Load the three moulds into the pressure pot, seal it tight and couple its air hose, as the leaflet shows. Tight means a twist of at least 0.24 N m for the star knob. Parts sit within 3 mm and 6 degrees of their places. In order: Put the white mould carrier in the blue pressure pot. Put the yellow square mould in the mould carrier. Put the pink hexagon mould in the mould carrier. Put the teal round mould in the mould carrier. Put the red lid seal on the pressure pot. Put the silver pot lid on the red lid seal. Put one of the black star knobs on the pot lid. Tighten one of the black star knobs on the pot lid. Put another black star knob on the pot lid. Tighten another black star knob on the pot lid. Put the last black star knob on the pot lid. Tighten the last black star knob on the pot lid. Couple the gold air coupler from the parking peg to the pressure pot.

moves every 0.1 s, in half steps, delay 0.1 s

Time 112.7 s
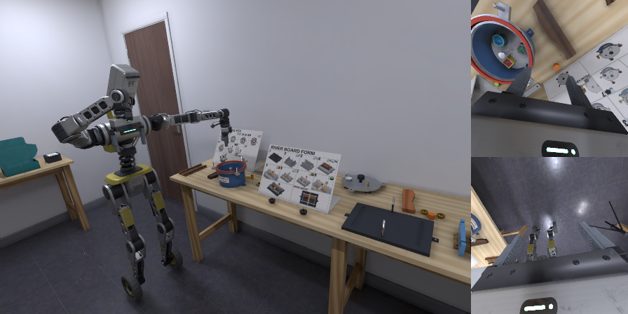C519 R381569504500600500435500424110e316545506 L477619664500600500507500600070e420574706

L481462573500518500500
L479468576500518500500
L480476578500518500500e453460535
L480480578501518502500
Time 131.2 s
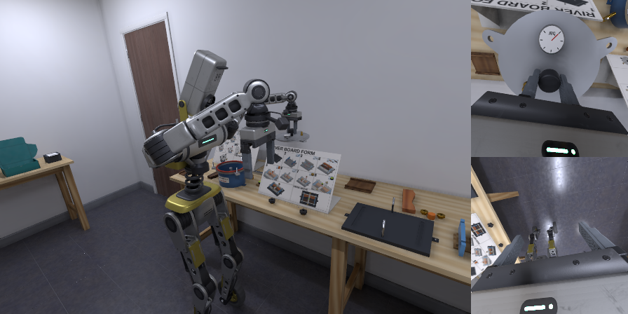C519 R511569411500600500439500420110e445545410 L579596610500600500434499575037e509548630

B470500498
B460500497
B453500496
B446500495
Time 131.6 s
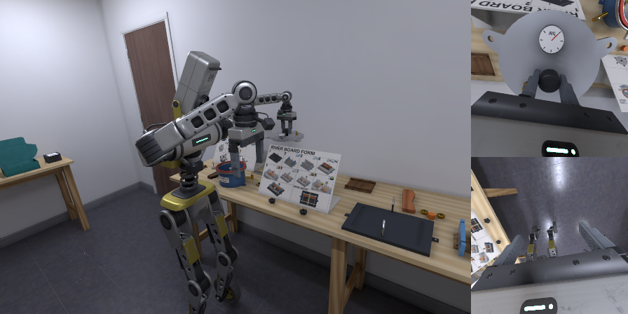C519 R499569419500600500439500421110e431545420 L568596617500600500434499575037e498548640

B441500495
B437500495
B434500495
B432501494
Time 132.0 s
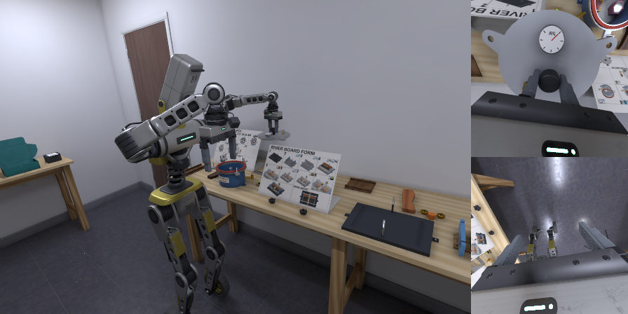C519 R476569434500600500438500422110e408545437 L549596631500600500436499576037e477548655

B432501494
B434500495
B437500495
B441500495
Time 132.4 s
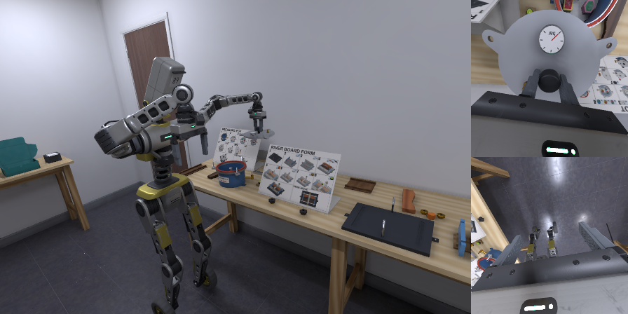C519 R451568452500600500436500423110e383545455 L527596648500600500437500578037e457548673

B446500495
B452500496
B460500497
B469500498
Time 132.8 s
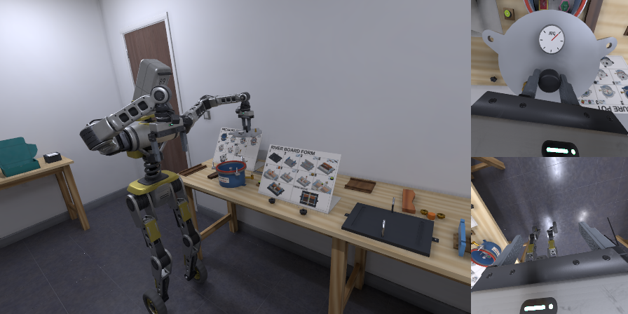C519 R432568466500600500435500424110e365545469 L510596661500600500438500578037e441548685

B479500498
B489500499
hold
hold
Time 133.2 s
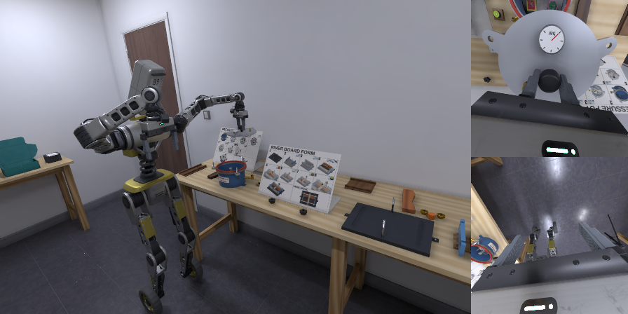C519 R425568471500600500435500424110e360545473 L504596665500600500438500579037e437548689

hold
hold
hold
L491496489
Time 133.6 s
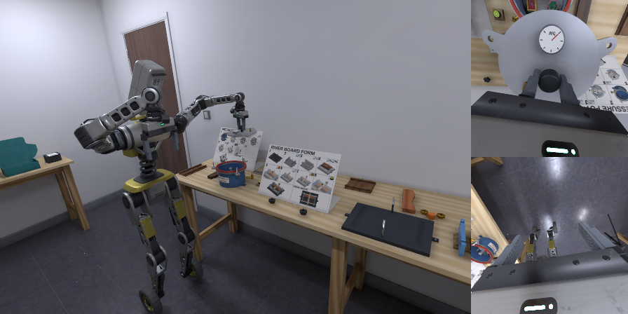C519 R425569471500600500435500424110e360545473 L505596665500600500438500579037e437548689

L486502476
L477508463
L469512453
L466514448498498501500
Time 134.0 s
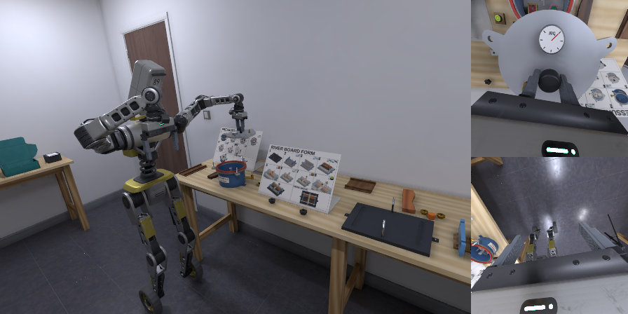C519 R425569471500600500435500424110e360545473 L502598660500600501438500579037e436548689

L468516447
L470516446
L467514445
L468514447
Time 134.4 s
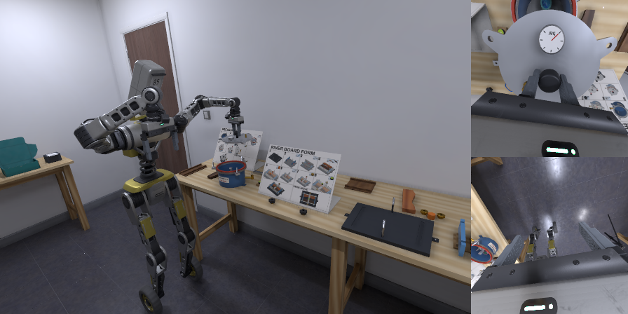C519 R425569471500600500435500424110e360545473 L495603647500600500437500578037e436547689

L469516449498498501500e511510499
L470520450
L469524453
L467528454
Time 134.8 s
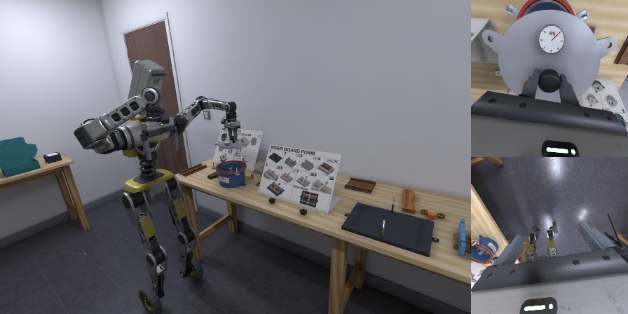C519 R425569471500600500435500424110e360545473 L488609636499600499436500577037e439549688

L468530456
L472532463
L479536471
L487540482
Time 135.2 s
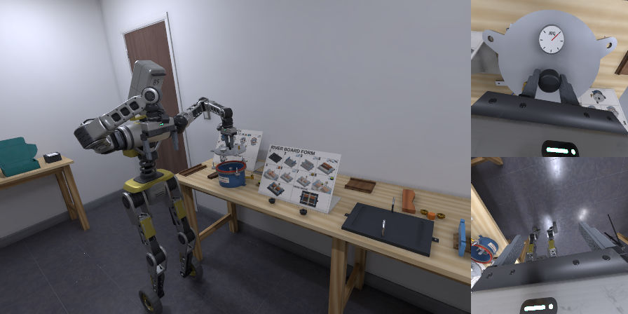C519 R425569470500600500435500424110e360545473 L482617627499600499436500577037e443551687

L495540491
L498532497
L499520498
hold
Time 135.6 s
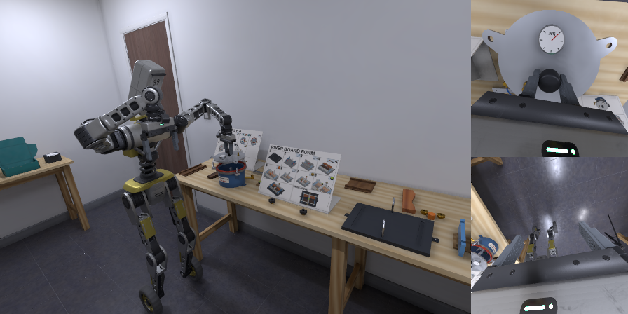C519 R425569471500600500435500424110e360545473 L481626625499600499437500577037e446553686

L498496501
hold
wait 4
L502494499
hold
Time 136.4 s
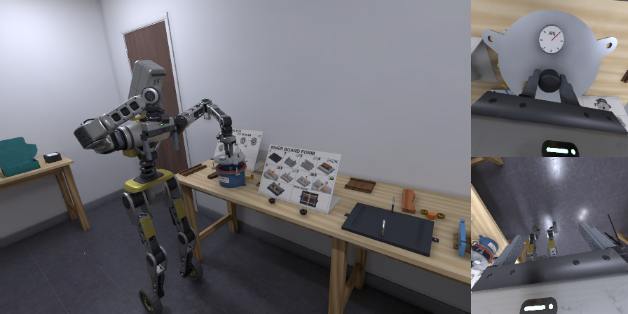C519 R425569471500600500435500424110e360545473 L481627625499600499437500577037e446553686

hold
hold
L499496498
L502500499
L502506499
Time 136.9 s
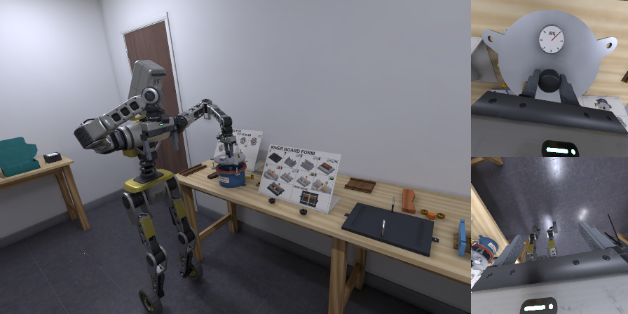C519 R425569471500600500435500424110e360545473 L481628625499600499437500577037e446553685

L502508499501500497500
L502506499
L500506500
L498506501
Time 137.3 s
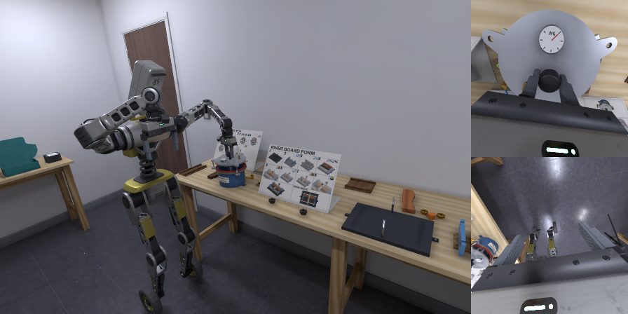C519 R425569471500600500435500424110e360545473 L482631625500600500437501577037e448554685

L498504501
L499500498
L499498498
hold
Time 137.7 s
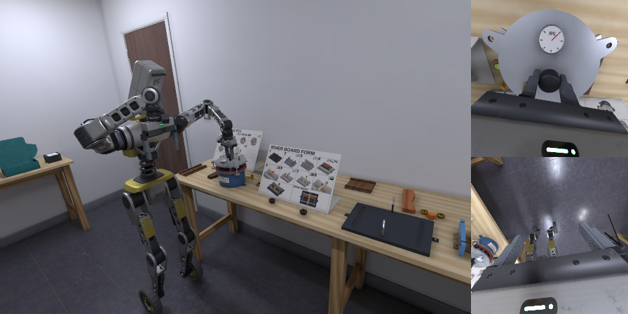C519 R425569471500600500435500424110e360545473 L482633625500600500437500577037e448554685

hold
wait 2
L498494501500502500500
hold
L498496501
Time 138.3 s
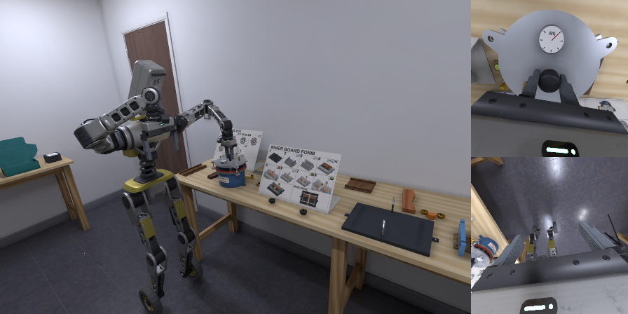C519 R425569471500600500435500424110e360545473 L482633625500600500437500578037e448554685

L498498501
L500498500
L500498500
L500498500
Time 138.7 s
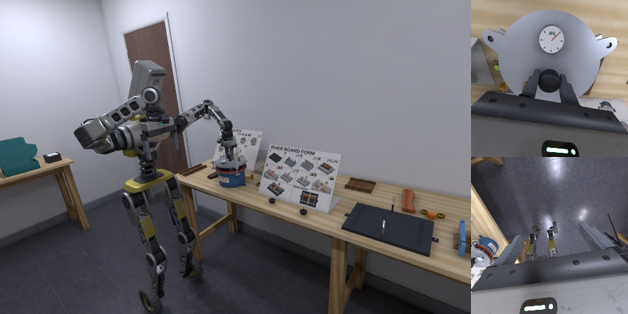C519 R425569471500600500435500424110e360545473 L482634625500600500437500578037e448554685

L498498501
hold
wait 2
L500494500
L500498500
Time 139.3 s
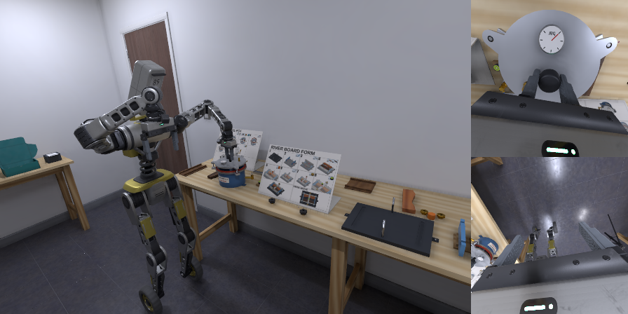C519 R425569470500600500435500424110e360545473 L482634625500600500437500578037e448554685

L500502500
L500504500
L500504500
L500504500
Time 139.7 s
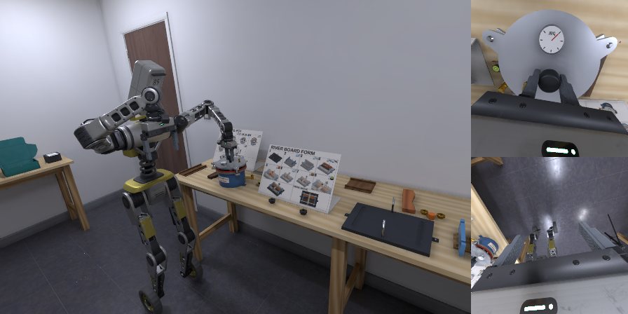C519 R425569470500600500435500424110e360545473 L482636625500600500437500578037e449555684

L500504500500500500500
L500502500
L498500501
L498500501
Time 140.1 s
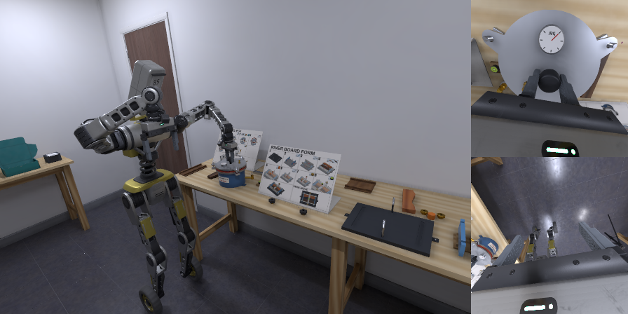C519 R425569471500600500435500424110e360545473 L482638625500600499437500577037e450556684

L500500500
L500498500
hold
hold
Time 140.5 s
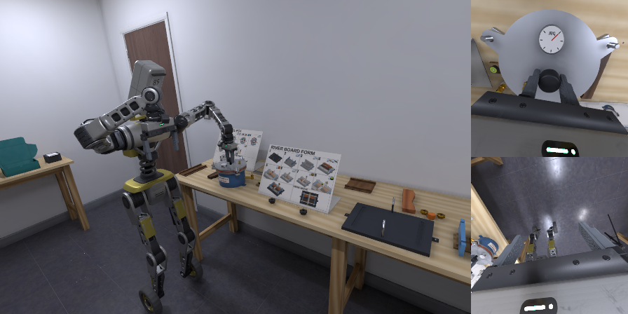C519 R425569470500600500435500424110e360545473 L482639625500600499437500577037e450556684

L497496499
L497498499
L499498498
L500498500
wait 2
L499502498500500500514
